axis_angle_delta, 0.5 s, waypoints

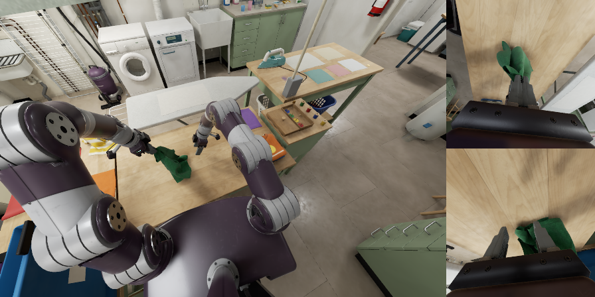R 531 -15 891, -3 38 -92, -100 2 4, 53. L 451 178 1082, 17 -23 -96, 96 24 11, 3. Base. Camera 11 -21 1646, 53 -16 -83, -29 -96 0

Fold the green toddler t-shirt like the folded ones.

right position: 1.6 7.1 -1.2; rotation: -0.59 -0.03 -0.81 11.6; gripper: 4.6
left position: 0.0 0.0 0.0; rotation: -0.17 -0.25 -0.95 0.1; gripper: 0.2
base: 0.0 0.0 0.0
